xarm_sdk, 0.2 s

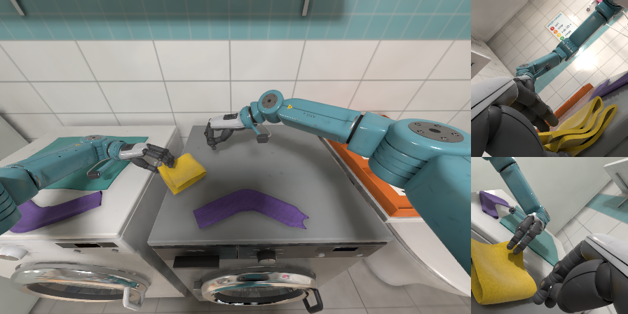R 625 74 92, 6 40 -91, 15 90 41, 0, tips 13 61 116, 20 40 121, 3 49 124. L 581 230 36, -4 -72 -70, 4 69 -72, 35, tips 15 -22 124, 21 -72 126, 4 -72 125. Base. Head 0 40. Camera 208 0 396, 76 0 -65, 0 -100 0
right.set_servo_cartesian([625.0, 74.4, 91.9, 156.0, -0.2, 170.6])
right.set_gripper_position(0)
right.move_thumb(12.6, 60.8, 116.1)
right.move_index(20.1, 40.1, 120.7)
right.move_middle(2.9, 48.7, 124.2)
left.set_servo_cartesian([580.9, 230.5, 36.0, -134.1, 0.1, 176.6])
left.set_gripper_position(314)
left.move_thumb(15.2, -21.7, 124.1)
left.move_index(21.1, -72.0, 125.7)
left.move_middle(4.5, -72.3, 125.2)
base.move(0.0, 0.0, 0.0)
head.move(0.0, 40.2)

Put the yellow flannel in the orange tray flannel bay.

right.move_thumb(18.6, 71.4, 109.5)
right.move_index(19.2, 29.4, 114.8)
right.move_middle(5.1, 40.4, 119.8)
left.set_servo_cartesian([580.9, 231.4, 35.1, -133.6, -0.4, 177.1])
left.set_gripper_position(227)
left.move_thumb(15.2, -26.4, 124.1)
left.move_index(21.2, -66.5, 125.7)
left.move_middle(4.5, -67.6, 125.2)
base.move(0.0, -0.1, 0.0)
head.move(0.1, 40.1)
